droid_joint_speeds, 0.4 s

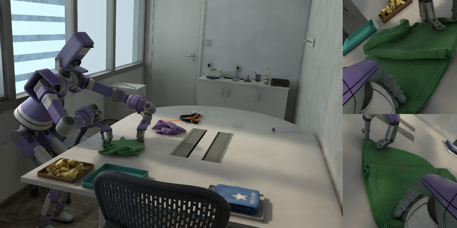R joints 84 31 -83 128 17 -105 96, 424 -45 16, 1 1 -100, 98 -20 1, 21, tips 15 28 124, 21 65 125, 4 65 125, -13 65 121. L joints 102 17 -71 42 104 -73 -79, 621 68 16, 0 0 -100, 8 100 0, 21, tips 15 -29 125, 21 -65 125, 4 -64 125, -12 -65 122. Torso joints 331. Base. Camera 1306 -2013 782, -22 94 -26, 97 24 6

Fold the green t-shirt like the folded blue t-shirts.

[0.00, 0.00, 0.00, 0.00, 0.00, 0.00, 0.00, 0.91, 0.000, 0.012, 0.000, -0.001, -0.016, 0.000, 0.000, -0.012, -0.001, 0.000, -0.016, 0.000, 0.00, 0.00, 0.00, 0.00, 0.00, 0.00, 0.00, 0.93, 0.000, -0.016, 0.001, 0.000, 0.013, 0.000, 0.000, 0.015, 0.000, 0.000, 0.019, 0.000, 0.000, 0.000, 0.000, 0.000]
